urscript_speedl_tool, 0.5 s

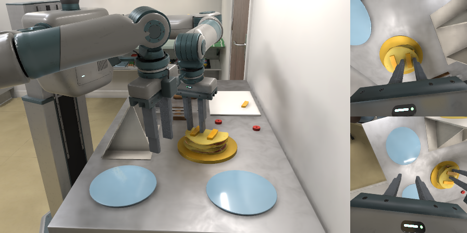R -39 329 604, 5 99 10, 46 -11 88, 50. L 57 404 825, 8 98 15, -89 0 46, 30. Camera 478, -1 41 91, 100 2 0

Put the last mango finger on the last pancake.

speedl(in_tool([0.000, 0.000, 0.000, 0.00, 0.00, 0.00]), a=5) # right
rq_move(155) # right
speedl(in_tool([0.000, 0.000, -0.037, 0.00, 0.00, 0.00]), a=5) # left
rq_move(195) # left
